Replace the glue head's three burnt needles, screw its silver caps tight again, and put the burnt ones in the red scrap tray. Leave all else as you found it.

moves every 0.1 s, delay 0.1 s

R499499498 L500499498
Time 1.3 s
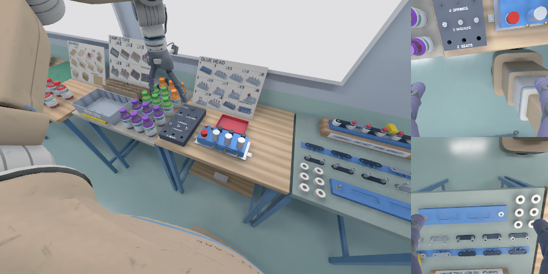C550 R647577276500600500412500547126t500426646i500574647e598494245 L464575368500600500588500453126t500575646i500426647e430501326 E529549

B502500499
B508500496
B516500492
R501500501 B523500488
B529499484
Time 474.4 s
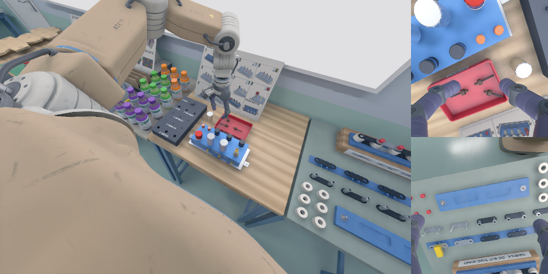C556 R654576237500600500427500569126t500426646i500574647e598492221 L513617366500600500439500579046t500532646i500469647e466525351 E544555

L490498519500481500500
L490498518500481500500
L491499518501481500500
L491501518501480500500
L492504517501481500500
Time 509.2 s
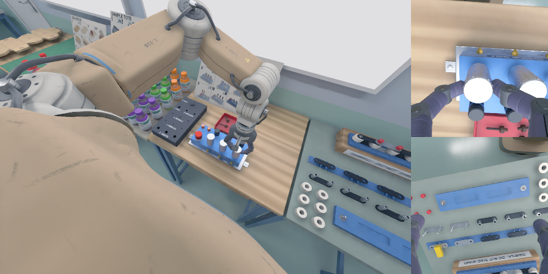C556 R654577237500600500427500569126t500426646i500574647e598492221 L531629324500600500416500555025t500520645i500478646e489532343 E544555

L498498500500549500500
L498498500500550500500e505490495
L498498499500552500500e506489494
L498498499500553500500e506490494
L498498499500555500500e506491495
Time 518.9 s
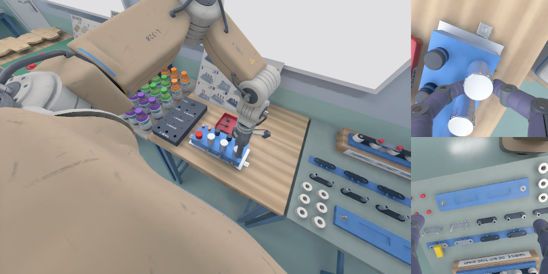C556 R654577237500600500427500569126t500426646i500574647e598493221 L531629324499600500488500401025t500520645i500479646e493523339 E544555

Lt500473487i500540478
Lt500490497i500515495
Lt500501500i500499500
L502498499t500503500i500497500
Lt500504500i500496500
Lt500510500i500490500
Lt500511500
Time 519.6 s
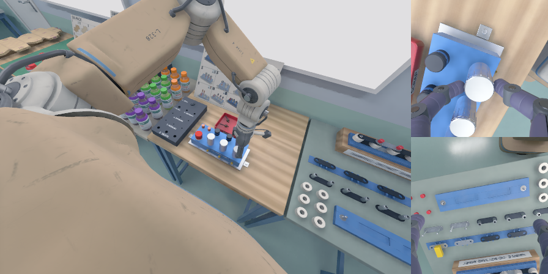C556 R654577237500600500427500569126t500426646i500574647e598493221 L532629324500600500487500401033t500525646i500475646e493523339 E544555

Lt500507500i500494500
Lt500502500
Lt500499500
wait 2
L498498499
L498495499
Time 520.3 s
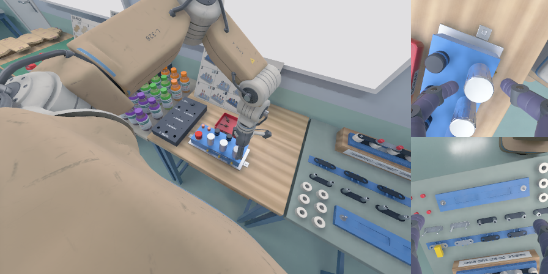C556 R654577237500600500427500569126t500426646i500574647e598492221 L532629324500600500487500401050t500533646i500467646e493523339 E544555

L499491500
L499488500
L499484500
L499479500
L499475500
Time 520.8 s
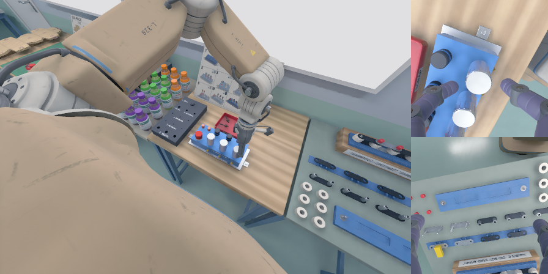C556 R654577237500600500427500569126t500426646i500574647e598492221 L532624324500600500487500401050t500533646i500467646e492519339 E544555

L499470500
L498466500
L498464500
L498465499
L498467499
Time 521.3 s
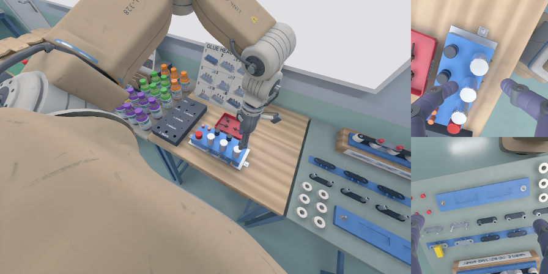C556 R654577237500600500427500569126t500426646i500574647e598492221 L532608324500600500487500401050t500533646i500467646e487509338 E544555

L498470499
L498474500
L499478500
L499483500
L499488500
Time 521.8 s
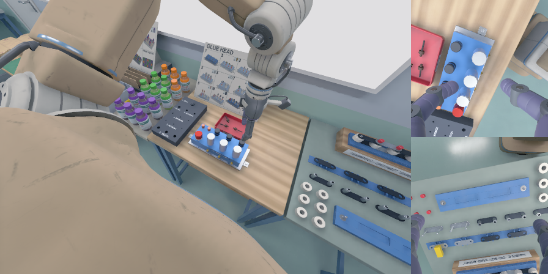C556 R654577237500600500427500569126t500426646i500574647e598492221 L532595324500600500487500401050t500533646i500467646e483501336 E544555

L499493500
hold
hold
L498499499
hold
